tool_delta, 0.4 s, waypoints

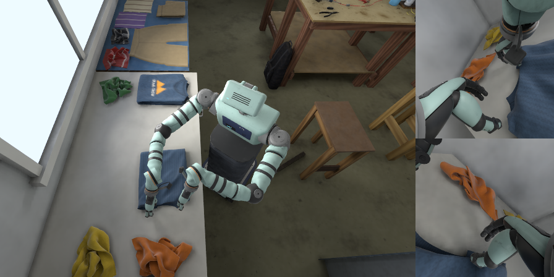R -208 1102 257, 0 100 -3, -25 -3 -97, 36, tips 13 15 104, 18 63 105, 3 64 105. L -52 1039 287, 0 100 7, 43 -6 90, 50, tips 13 -8 105, 18 -71 105, 3 -71 105. Base. Camera 1932, 5 85 53, 100 -6 0

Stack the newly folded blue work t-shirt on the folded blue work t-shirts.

R474510448503500503501t500500500i500500500m500500501 L500500500500500500501t500500500i500501500m500500500 B500500500
